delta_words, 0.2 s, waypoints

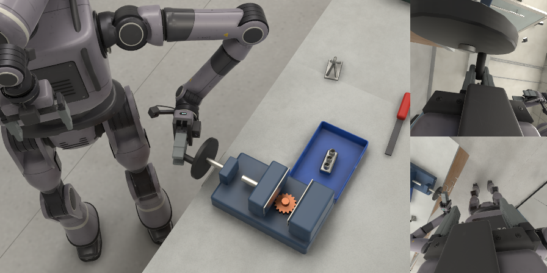R -428 1063 696, 0 100 0, -98 0 -22, 94. L -191 1400 804, -11 -10 -99, 6 -99 9, 18. Camera 1507, -7 85 52, 100 9 0

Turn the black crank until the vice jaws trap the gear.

R away 1 L right 15 up 14 away 27 tipaway 0 close 3
